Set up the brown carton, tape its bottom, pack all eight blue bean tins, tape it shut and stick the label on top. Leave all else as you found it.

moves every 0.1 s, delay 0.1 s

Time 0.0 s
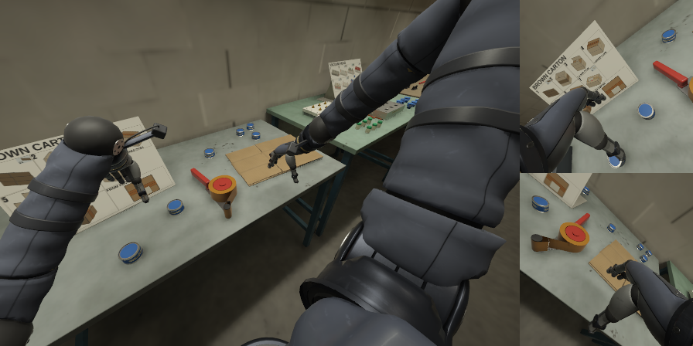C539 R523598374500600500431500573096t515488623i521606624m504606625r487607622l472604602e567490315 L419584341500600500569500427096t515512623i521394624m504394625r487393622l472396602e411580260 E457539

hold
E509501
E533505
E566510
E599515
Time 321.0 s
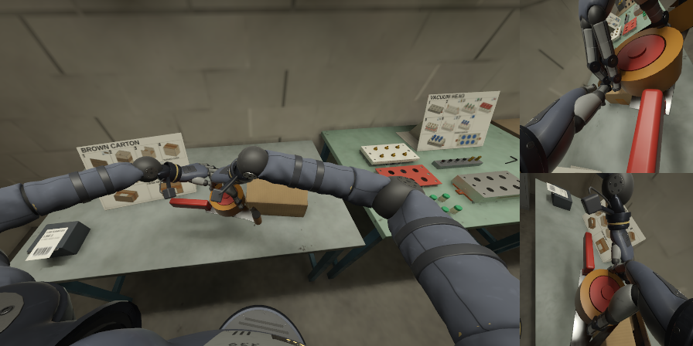C547 R476617336500600500419500558096t516485622i522608623m503602626r487598622l472597606e574578306 L454632356514599510420517442000t564404579i523420605m504416611r486422606l469431591e374567283 E509547

Lt503501500
hold
R505498501502501500500 L500495502500500500500
R513495503505502501500t497552502i494481504m504479499r503493501 L498486508
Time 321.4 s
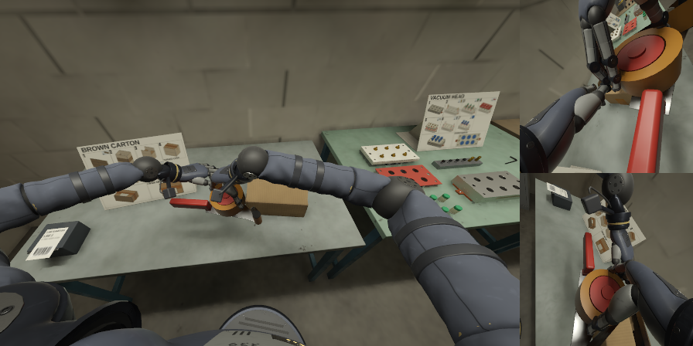C547 R476617336500600500419500558096t516486622i522608623m503603626r487598622l472597606e574578306 L454632356514598510420517442000t565404580i523420605m504416611r486422606l469431591e375567283 E509547

R523493506509503501500 L495475515t502501500
R533490508513504502500 L494467521501501501500t499500500
R540489510516505502500 L494468522502502503500t498499500
R542489511517505503500 L496481519504504506500
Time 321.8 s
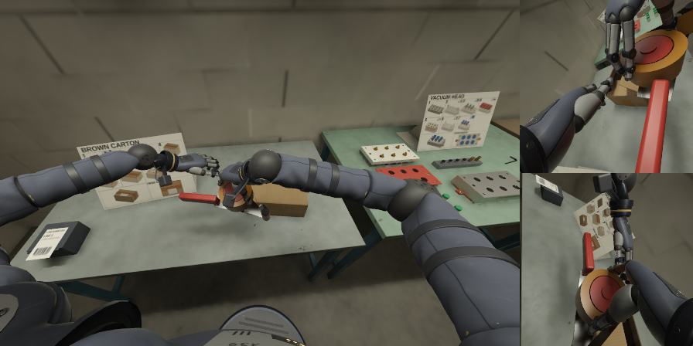C547 R485614339499599513421491561096t514486622i522609623m504603626r487599622l472597606e584578304 L452623362514598510420517443000t567405579i523420605m504416611r486422606l469431591e376565284 E509547

R542489511517505502500 L498496514505507510500
R541489511517506502500 L499509510507510512500
R540489512518506502500e535505476 L499516507508510513500
R540490512518505502500e533506473 L500518506509510514500
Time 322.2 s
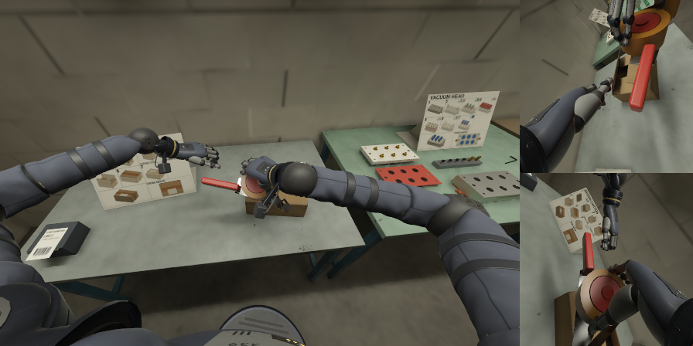C547 R503610345498592538427472563096t514486622i522609623m504603626r487599622l472597606e600580295 L450620369503599517413511452000t565404579i523420605m504416611r486422606l469431591e378566289 E509547

R541490511517505502500t500552503i494481505e531507471 L501517507509511514500
R542489512517507503500t505552503r502493501e529509469 L501517507508511514500
R541490512517506503500e525510468 L501515509508511514500
R540490512518506502500e522511467 L501513509509511514500
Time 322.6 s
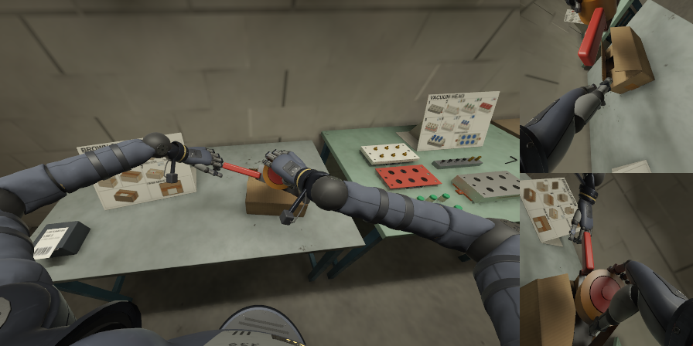C547 R520605351499580560434454559096t514486622i522608623m505603626r488599622l472597606e614583282 L450628372487595529406497467000t564404579i523420605m504416611r486422606l469431591e381568294 E509547

R540491512518506502500e519512467 L501512509509510513500
R540491512518506502500e516512467 L501511510509510513500
R541490513518506502500 L502510511509510514500
R541490513518506502500 L503509511509510514500
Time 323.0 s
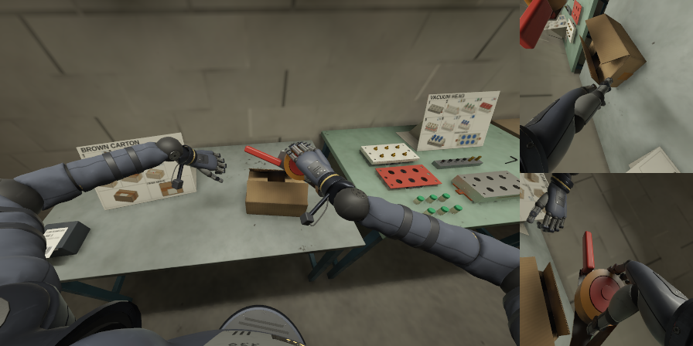C547 R538601357502561579440437550096t516486622i521608623m505603626r488599622l472597606e623588268 L450633377474586544404481481000t564404579i523420605m504416611r486422606l469431591e385570298 E509547

R540491513518506502500 L503508511509510514500
R540491513518506502500 L503507511509510514500
R536492512516505502500e498517480 L503506511509510514500
R528493509513504501500e497512487 L504504512509510513500
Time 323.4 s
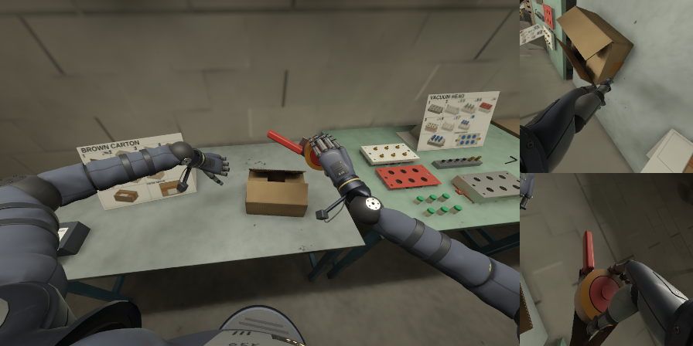C547 R556596363508539592446424537096t516486622i521608623m505603626r488599622l472597606e624596255 L450636383465572560408462491000t564404579i523420605m504416611r486422606l469431591e389572302 E509547

R518495505509503500500 L505502512509510513500
R508497502 L506501512510510514500
Ri495483504m502479499 L507500512510509514500e511500510
L507499512510509514500
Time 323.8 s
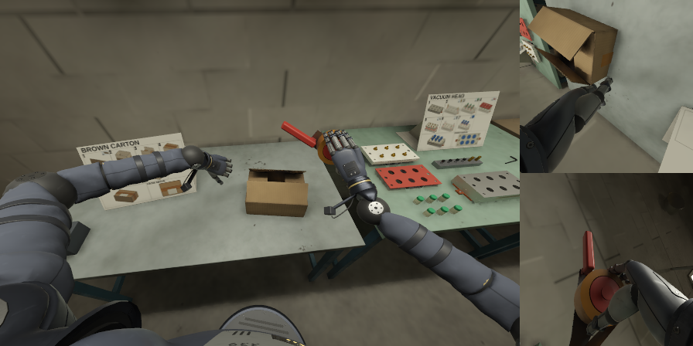C547 R564595366511527596448419529096t516486622i521608623m505603626r488599622l472597606e623599251 L453637389462555574416445498000t564404579i523420605m504416611r486422606l469431591e394574306 E509547

L508497513510509514500
L509497512509509513500
L510495512510509513500
L511494511511509514500
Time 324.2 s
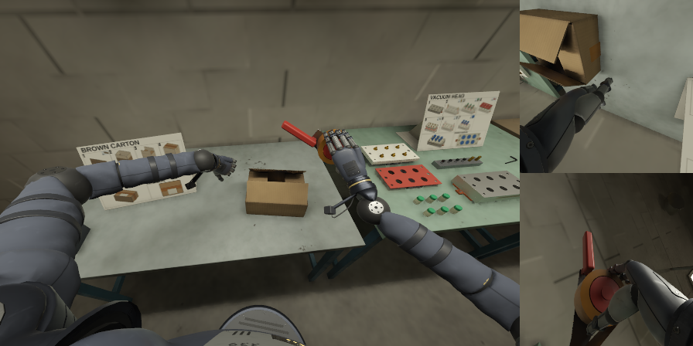C547 R564594366511527596448420529096t516486622i521608623m505603625r488599622l472597606e623599251 L456635395463536586429429499000t564404579i523420605m504416611r486422606l469431591e399574310 E509547

L512494510511509514500
L514492510510508513500
L515491510511508513500
L515489510511508513500
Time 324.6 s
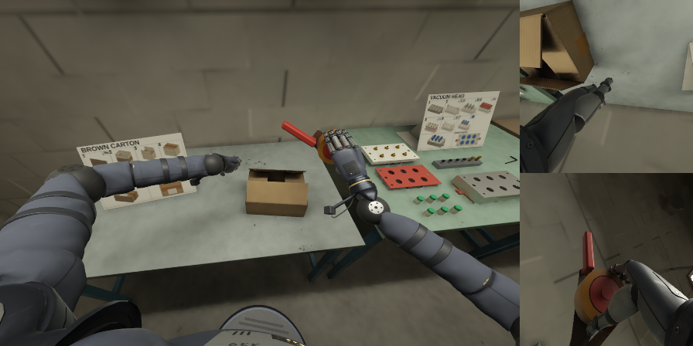C547 R564594366511527596448420529096t516486622i521608623m505603625r488599622l472597606e624599251 L462632401470515594445417495000t564404579i523420605m504416611r486422606l469431591e404576313 E509547

Rt499553502i495484504 L516489508511508513500
L517488507512508514500
L518487506512507514500
L520485506512507513500
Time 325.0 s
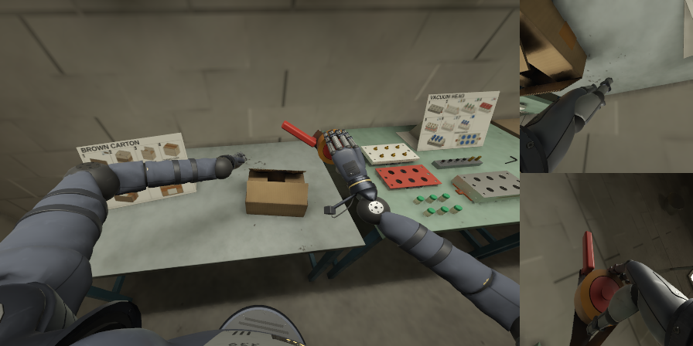C547 R564594366511527596448420529096t516486622i521608623m505603625r488599622l472597606e623599251 L469626405480493598462409486000t564404579i523420605m504416611r486422606l469431591e410577316 E509547

L521485505512507512500
L521485503513507512500
L522485502513507513500
L523484501513507513500
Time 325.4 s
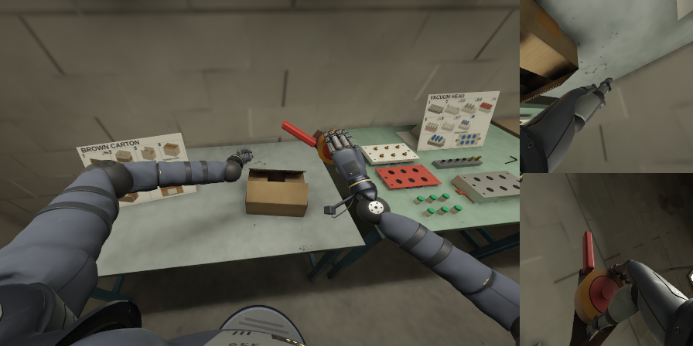C547 R564594366511527596448420529096t516486622i521608623m505603625r488599622l472597606e623599251 L479619407494473596477407472000t564404579i523420605m504416611r486422606l469431591e416578319 E509547

L524483499513506512500e516498507
L525483497514506511500
Ri496484504m501479499 L526482497514506511500
L526482495514506512500
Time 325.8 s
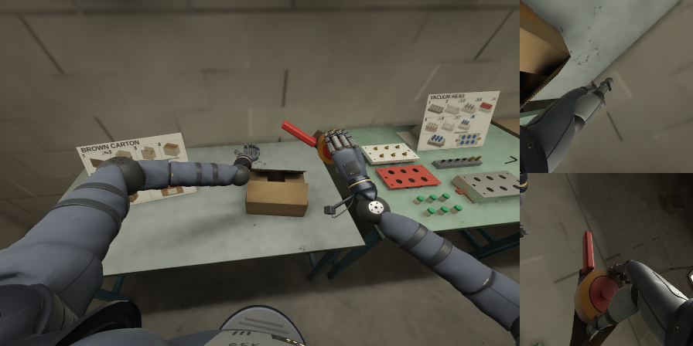C547 R564594366511527596448420529096t516486622i521608623m505603625r488599622l472597606e623599251 L491610407511452587492412453000t564404579i523420605m504416611r486422606l469431591e424578322 E509547

L527482493515506512500
L527482491515506511500
L528482489515505510500
L529482488515505510500e519497505
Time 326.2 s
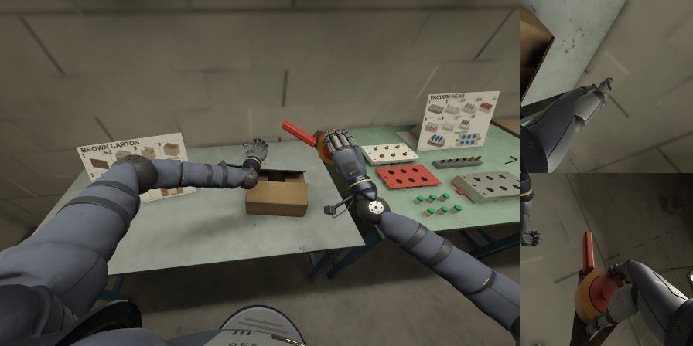C547 R564594366511527596448420529096t516486622i521608623m504603625r487599622l472597606e623599251 L502603404526439575500422437000t564404579i523420605m504416611r486422606l469431591e429578323 E509547

L529482487516505510500
L529482486516505510500
R499499499 L526484486514505508500
Rt498553502i497485504r502493501 L520487489511504506500
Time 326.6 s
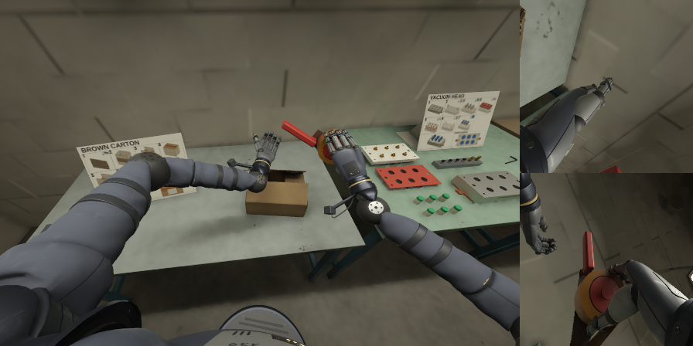C547 R564594366511527596448420529096t516486622i521608623m504603625r487599622l472597606e623599251 L515595398541429557506439421000t564404579i523420605m504416611r486422606l469431591e437577325 E509547

L513492493507502504500
L506496496503501502500
hold
hold
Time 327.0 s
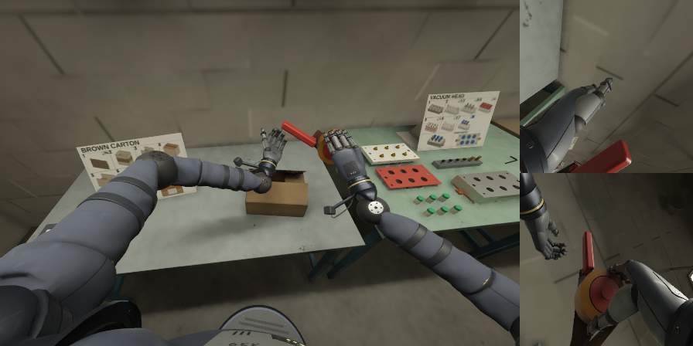C547 R564594366511527596448420529096t515486622i522608623m504603625r487599623l472597606e623599251 L522591394548426547506449414000t564404579i523420605m504416611r486422606l469431591e440576325 E509547

hold
hold
hold
R500498499
L499499500
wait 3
L504491495500498501500
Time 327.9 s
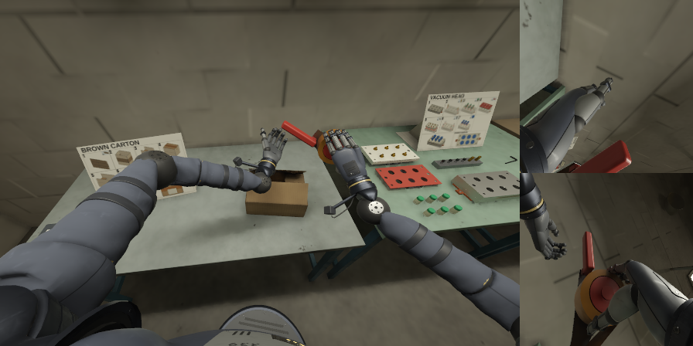C547 R564594366511527596448420529096t515486622i522608623m504603625r487599623l472597606e623599251 L522591394548426547506449414000t564404579i523420605m504416611r486422606l469431591e440576325 E509547

L508482490499496502500
L512472486497495502500e503486504
L515468485497494502500e507482505
Rt498554502m501478500 L515470489498496501500
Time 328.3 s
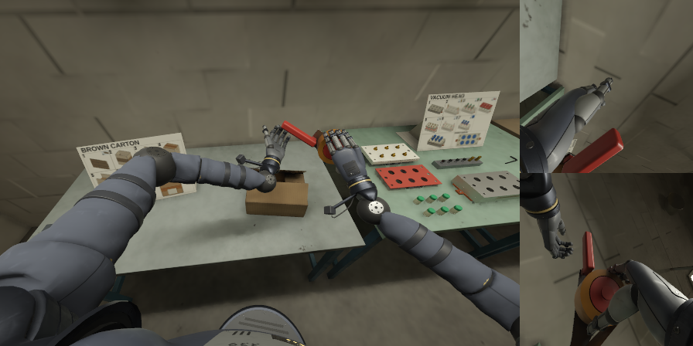C547 R564594366511527596448420529096t515486622i522608623m504603625r487599623l472597606e623599251 L525585391547428551511447416000t564404579i523420605m504416611r486422606l469431591e441573326 E509547

L514476495499498500500
L512480499500499500500
R499499499 L510482499
L506488499
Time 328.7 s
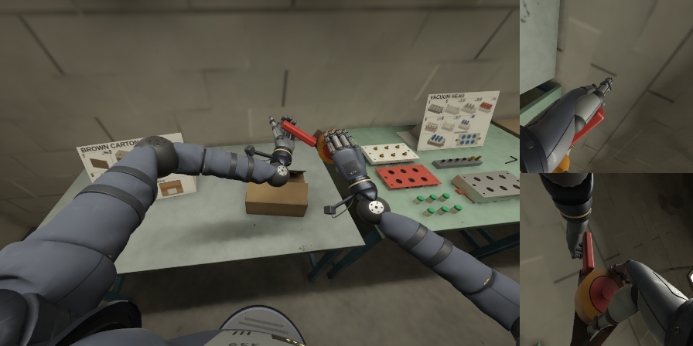C547 R564594366511527596448420529096t515486622i522608623m504603626r487599623l472597606e623599251 L531574389546430555516446418000t564404579i523420605m504416611r486422606l469431591e444567328 E509547

hold
hold
Li500511494m500513493r501512494l501509495
Li500513493m500515492r501513492l501511493
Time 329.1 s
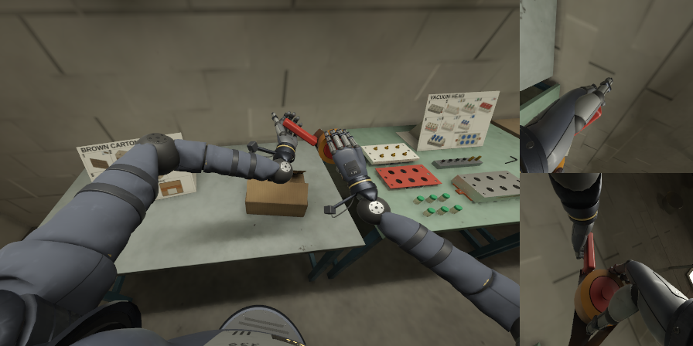C547 R565594366511527596449419529096t517486622i520608623m503603626r487599623l472597606e623599251 L532571389546430555516446417000t565404579i523420605m504416611r486422606l469431591e445566328 E509547

Rt495554502m503478500 Li500512492m500514492r501513492l501510493
Li499510491m501512490r501511490l501508492
Li499509491m501510490r500510490l500500501
Li500508490m500509489r500508489
